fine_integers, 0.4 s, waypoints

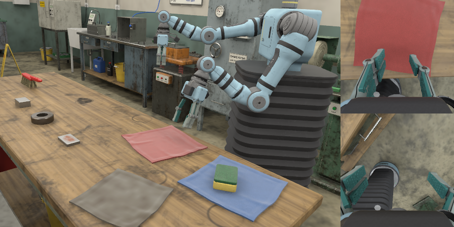R 553 -212 208, 0 0 -100, 0 -100 0, 120. L 437 265 78, 33 20 -92, 71 -70 10, 53. Camera 462 1321 484, 2 -94 -34, -100 -4 5
55264,-21228,20799,31406,2,1,11996,43691,26462,7778,-27762,-12006,-5981,5261

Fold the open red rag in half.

55266,-21189,20795,31409,-5,-19,12000,48636,16058,7057,-29722,-9462,-1827,4511
